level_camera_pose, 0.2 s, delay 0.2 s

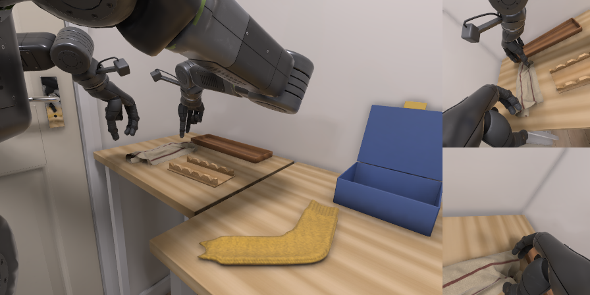R -120 199 801, -14 99 1, 1 -1 100, 51, tips 15 14 124, 24 80 125, 6 80 125, -10 40 66, -22 39 59. L -254 166 629, -2 100 3, -33 2 -94, 36, tips 15 -22 124, 24 -72 125, 6 -72 125, -10 -41 66, -21 -39 60. Base. Camera 273, 1 30 95, 100 -3 0
R470550450486599501501499600051t500500500i500500500m500500500r500500500l500500500 L437541407498600503467502406036t500500500i500500500m500500500r500500500l500500500 B500500500

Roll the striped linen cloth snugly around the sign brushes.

R459552446496600499447499585062t500493500i500507500m500505500r500500499 L424534401500600500508500400036
